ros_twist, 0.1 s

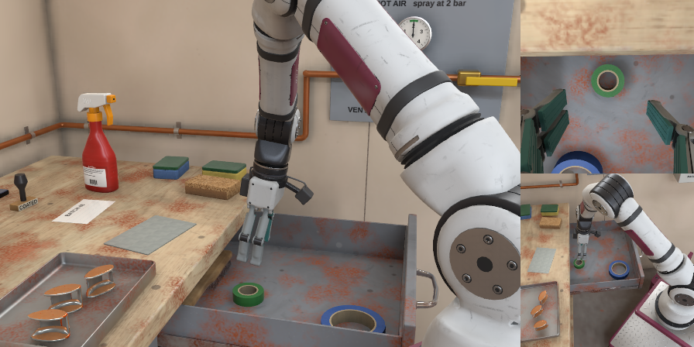R 262 -540 119, 11 -12 -99, -72 -69 0, 91. Camera 729 300 571, -47 -83 -30, -87 49 -1

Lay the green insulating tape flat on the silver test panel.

twist: {linear: {x: -0.002, y: -0.002, z: -0.014}, angular: {x: 0.00, y: 0.00, z: 0.00}}
gripper: {position: 0.091}
